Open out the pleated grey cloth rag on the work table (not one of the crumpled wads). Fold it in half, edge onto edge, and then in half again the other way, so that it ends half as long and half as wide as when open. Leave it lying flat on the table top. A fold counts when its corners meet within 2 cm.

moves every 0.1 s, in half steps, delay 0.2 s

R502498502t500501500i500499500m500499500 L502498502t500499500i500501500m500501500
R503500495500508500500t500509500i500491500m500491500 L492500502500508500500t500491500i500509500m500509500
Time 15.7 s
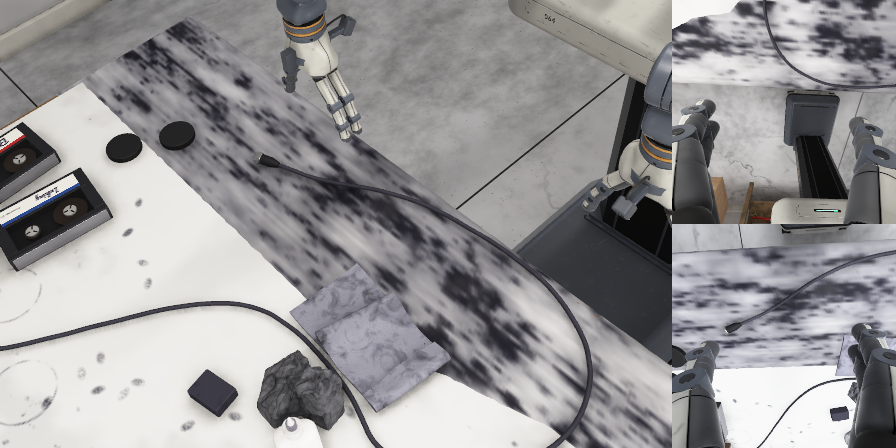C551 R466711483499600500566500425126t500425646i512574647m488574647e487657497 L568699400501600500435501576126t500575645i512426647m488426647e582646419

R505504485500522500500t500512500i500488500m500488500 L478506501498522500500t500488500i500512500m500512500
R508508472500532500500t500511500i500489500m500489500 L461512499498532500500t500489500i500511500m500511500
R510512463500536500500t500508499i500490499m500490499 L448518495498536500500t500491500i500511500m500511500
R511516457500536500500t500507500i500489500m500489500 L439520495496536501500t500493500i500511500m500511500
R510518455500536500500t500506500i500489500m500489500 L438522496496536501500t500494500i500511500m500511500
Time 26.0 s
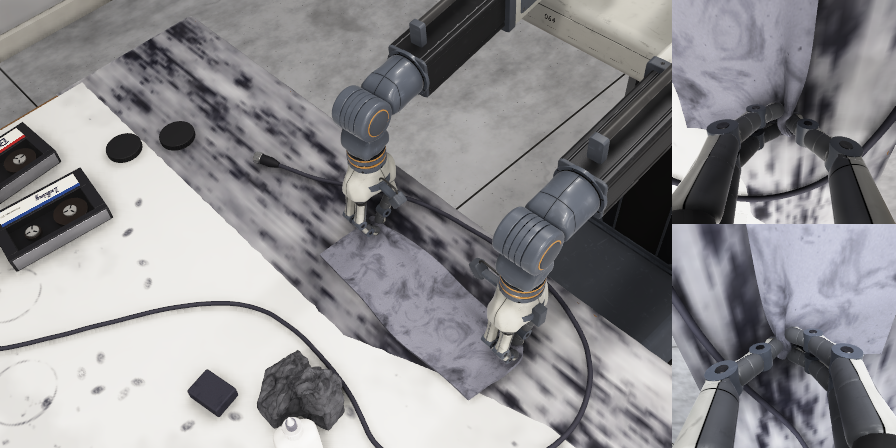C551 R484756459500600500422500437000t500492646i512509647m488510647e502694478 L533758399500600500578501562002t500511647i512491647m488492647e552694416

Lt500490496i500506498m500504498
Lt500487495i500508497m500506497
Li500508497m500507497
R500492500 L500492498
R495474495 L495472495
R485460487 L485458487
R473456481 L473454479
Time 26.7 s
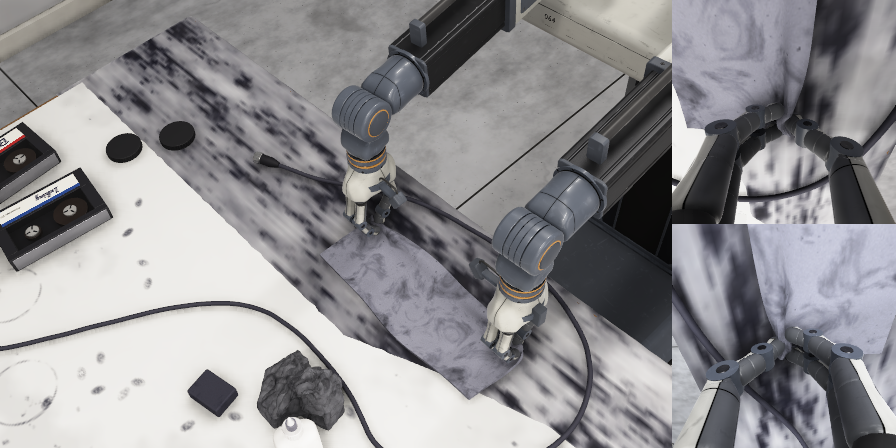C551 R484755459500600500422500437000t500492646i512509647m488509647e501692477 L533757398500600500578500562000t500509646i512492646m488492647e551692415

R466464475 L463464473
R460476468 L458476468
R460492468 L460492468
R463506471 L462506470
R470520478 L470518476
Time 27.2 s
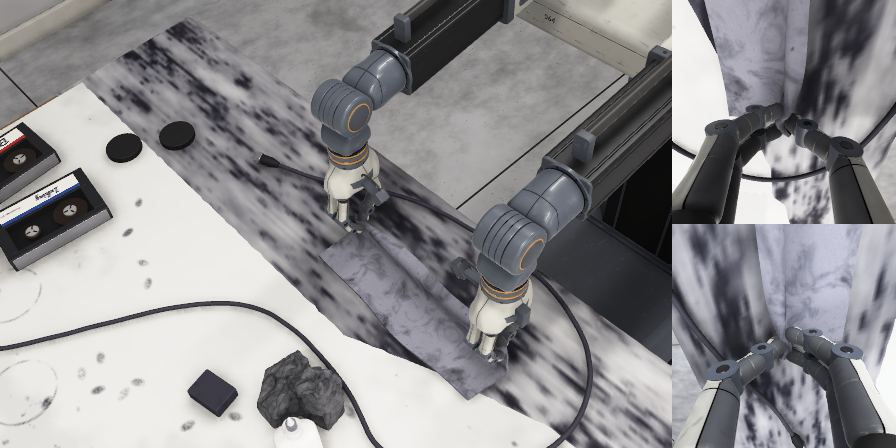C551 R476747452500600500422500437000t500492646i512509647m488509647e492686470 L524749392500600500578500562000t500509646i512492646m488492647e542686408

R478530484500502502500 L478530484
R488528492 L488528492
R497514497 L495514497
R502502500498500500500
R502498502
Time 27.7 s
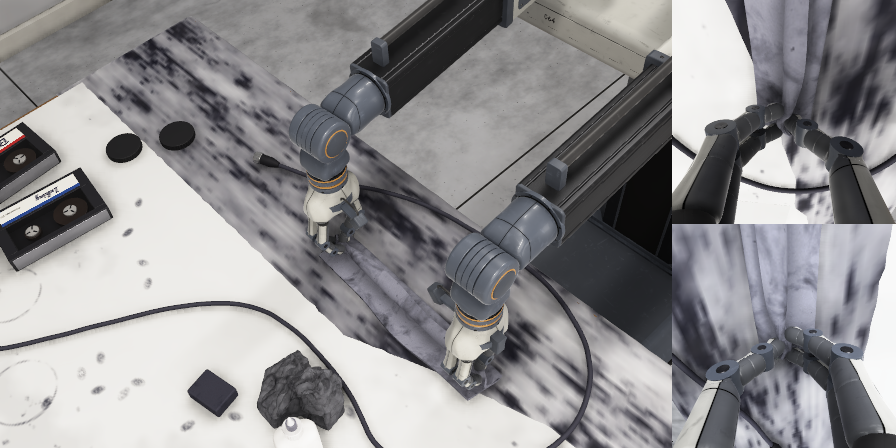C551 R469753448500600501422500438000t500492646i512509647m488509647e487692465 L518755387500600500578500562000t500509646i512492646m488492647e536691404

hold
hold
R498496500t500504497i500498498m500498498 L500496498t500496497i500502499m500501499
R498494498t500492499i500507499m500507499 L497494497t500509499i500490500m500490500
R495494495t500485500i500514500m500513500 L495494495t500517499i500483500m500483500
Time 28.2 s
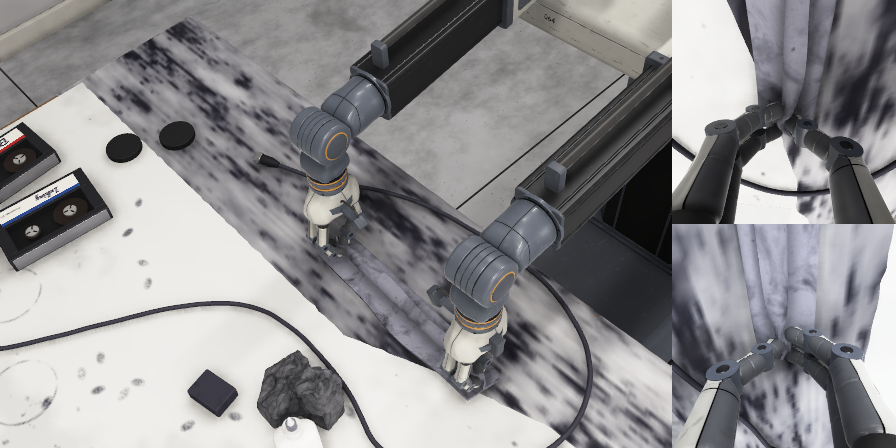C551 R469753447500600500422500438000t500492646i512509647m488509647e487692466 L518755387500600500578500562000t500509646i512492646m488492647e536691404

R495494495t500484500i500514500m500514500 L495494497t500518500i500482500m500482500
R493492495 L495492497i500488500m500488500
R493488495t500495500i500504500m500505500 L493488495t500505500m500495500
R495478495t500499500m500501500 L493478495
R494466501 L495470497500504500500
